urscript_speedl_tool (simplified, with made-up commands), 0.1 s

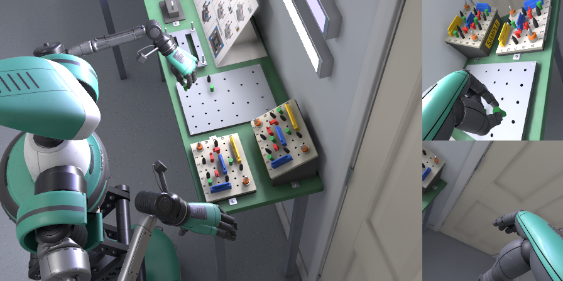R -70 1312 603, 0 100 0, 99 0 14, 96, tips 15 -12 123, 21 106 124, 4 106 125, -13 107 122, -28 104 102. L -155 1572 1249, 4 100 -2, -84 5 55, 1, tips 15 -34 124, 16 -56 126, 6 -44 67, -10 -40 60, -21 -41 54. Base. Camera 1652, -4 84 55, 100 4 0

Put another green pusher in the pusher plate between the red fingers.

right: speedl(in_tool([0.000, 0.000, 0.000, 0.00, 0.00, 0.00]), a=5)
right: rq_move(0)
right: set_thumb([0.000, 0.000, 0.000])
right: set_index([0.000, 0.000, 0.000])
right: set_middle([0.000, 0.000, 0.000])
right: set_ring([0.000, 0.000, 0.000])
right: set_little([0.000, 0.000, 0.000])
left: speedl(in_tool([0.162, -0.205, -0.008, 0.13, -0.24, 0.01]), a=5)
left: rq_move(255)
left: set_thumb([0.000, 0.000, 0.000])
left: set_index([0.000, 0.000, 0.000])
left: set_middle([0.000, 0.000, 0.000])
left: set_ring([0.000, 0.000, 0.000])
left: set_little([0.000, 0.000, 0.000])
set_base([0.000, 0.000, 0.00])
